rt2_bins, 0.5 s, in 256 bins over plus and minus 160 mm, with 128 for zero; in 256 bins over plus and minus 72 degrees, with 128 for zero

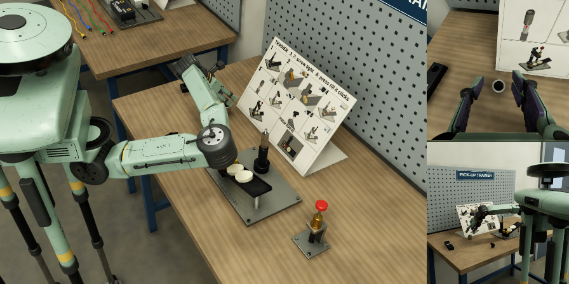R 648 362 85, 56 33 -77, 50 -86 0, 56. Base. Camera 469 -876 1037, 8 72 -69, 99 -10 1

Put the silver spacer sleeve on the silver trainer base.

0 128 126 112 128 128 128 145 128 128 128
